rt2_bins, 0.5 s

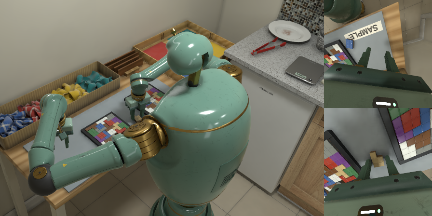R 422 -98 33, 0 0 -100, -23 -97 0, 41. L 410 338 162, 0 0 -100, 53 85 0, 41. Base. Camera -439 812 1215, 46 -59 -67, -73 -67 9

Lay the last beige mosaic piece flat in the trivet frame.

0 128 128 126 128 128 128 161 128 128 128 128 128 128 160 128 128 128
